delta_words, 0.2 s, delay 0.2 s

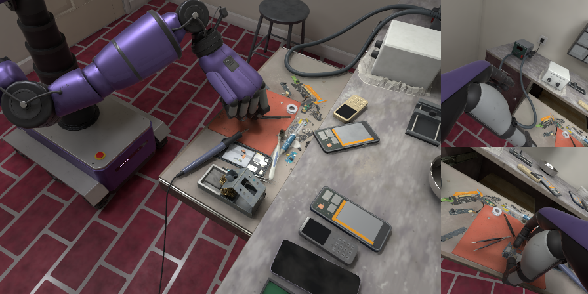R 85 738 749, 7 100 6, 77 -1 -64, 17, tips 29 51 195, 29 113 198, 11 77 117, -18 73 104, -38 71 94. L 205 475 1160, 16 61 -77, -96 -7 -25, 168, tips 26 18 216, 37 -182 218, 7 -183 219, -22 -184 213, -49 -181 180. Camera 743, 1 78 63, 100 -2 0

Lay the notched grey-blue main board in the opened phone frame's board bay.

R up 29 tipaway 0 close 15t501502499i501497498m500500500r500500500l501500500 L right 0 tipaway 0
